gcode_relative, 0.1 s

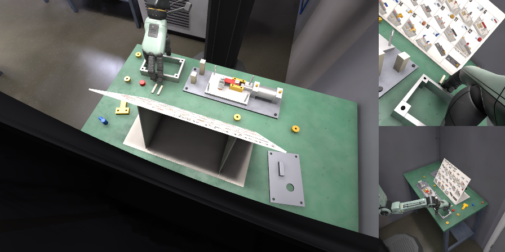R 535 -139 849, 0 0 -100, 100 7 0, 115, tips 20 -12 148, 30 124 150, 8 126 150, -13 49 79. Base. Camera 980 136 1405, -37 -14 -92, -33 94 -1

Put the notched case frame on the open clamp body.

G91 G1 X0.5 Y-0.6 Z-0.7
